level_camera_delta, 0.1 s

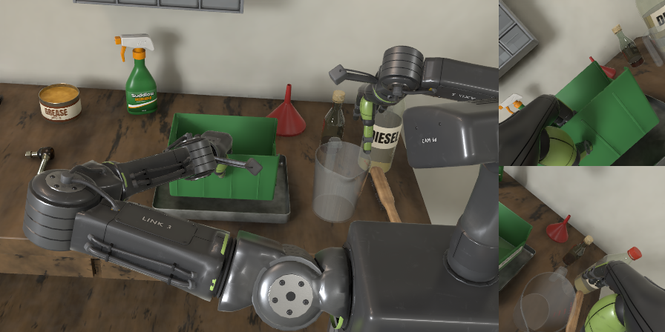R 269 646 980, 0 100 0, 2 0 100, 96, tips 15 -12 123, 21 106 124, 4 106 125, -13 107 122, -28 104 102. L -12 762 980, 7 94 34, -17 35 -92, 0, tips 16 -39 124, 22 -52 125, 5 -50 124, -13 -48 122, -27 -51 109. Camera 876, 4 61 79, 100 -6 0

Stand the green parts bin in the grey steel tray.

R500500500500500500500 L501514500501500500501t501470486i498519490m500506497r501505498l500500500
